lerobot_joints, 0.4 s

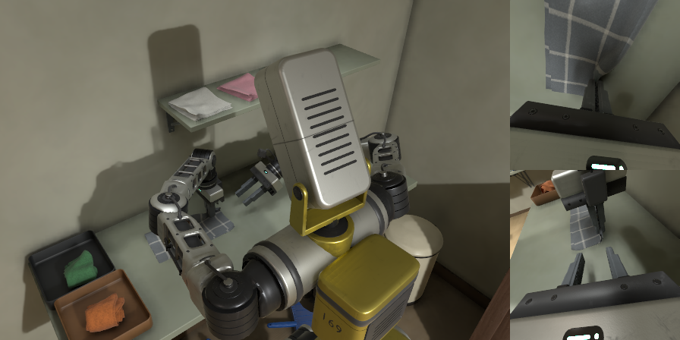R joints 68 58 -90 88 147 -44 92, 489 -154 49, 16 87 -47, 98 -19 0, 41. L joints 86 -6 -101 48 95 -78 -40, 527 -51 20, 0 -4 -100, 100 -5 0, 3. Torso joints 323. Base. Camera -303 468 917, 61 -52 -60, -65 -76 0
{"right_j1.pos": 68.4, "right_j2.pos": 57.6, "right_j3.pos": -89.7, "right_j4.pos": 87.9, "right_j5.pos": 147.1, "right_j6.pos": -44.2, "right_j7.pos": 92.2, "right_grip.pos": 37, "left_j1.pos": 85.6, "left_j2.pos": -5.5, "left_j3.pos": -100.6, "left_j4.pos": 48.0, "left_j5.pos": 95.3, "left_j6.pos": -77.6, "left_j7.pos": -39.6, "left_grip.pos": 2, "t1.pos": 322.6, "forward.pos": 0.0, "left.pos": 0.0, "turn_left.pos": 0.0}

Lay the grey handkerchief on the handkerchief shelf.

{"right_j1.pos": 68.4, "right_j2.pos": 57.6, "right_j3.pos": -89.7, "right_j4.pos": 87.9, "right_j5.pos": 147.1, "right_j6.pos": -44.2, "right_j7.pos": 92.2, "right_grip.pos": 37, "left_j1.pos": 89.7, "left_j2.pos": 4.5, "left_j3.pos": -99.4, "left_j4.pos": 69.4, "left_j5.pos": 91.8, "left_j6.pos": -72.9, "left_j7.pos": -27.6, "left_grip.pos": 0, "t1.pos": 322.7, "forward.pos": 0.0, "left.pos": 0.0, "turn_left.pos": 0.0}
